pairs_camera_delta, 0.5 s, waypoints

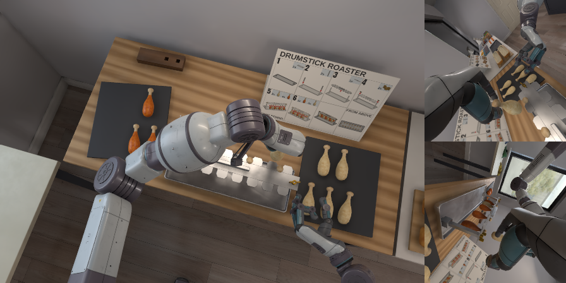R 309 188 987, 12 -85 52, -99 -14 1, 35, tips 21 19 154, 21 96 155, 8 54 92. L 208 9 929, 12 3 99, -96 -24 12, 10, tips 22 -36 153, 24 -76 155, 9 -55 81. Base. Camera 1216, 0 -28 -96

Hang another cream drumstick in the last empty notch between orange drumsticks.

R: position x=+66 y=+22 z=+30 rotation rx=-20.6 ry=-2.8 rz=+3.0 grip=-2 thumb thumb_x=+0 thumb_y=+1 thumb_z=+0 index index_x=+0 index_y=+0 index_z=+0 middle middle_x=+0 middle_y=+0 middle_z=+0 | L: position x=-95 y=-42 z=+52 rotation rx=+11.9 ry=+1.2 rz=+0.2 grip=-10 thumb thumb_x=+0 thumb_y=-7 thumb_z=-2 index index_x=+1 index_y=+6 index_z=-2 middle middle_x=+0 middle_y=+0 middle_z=-1 | base forward=+0 left=+0 turn_left=+0.0
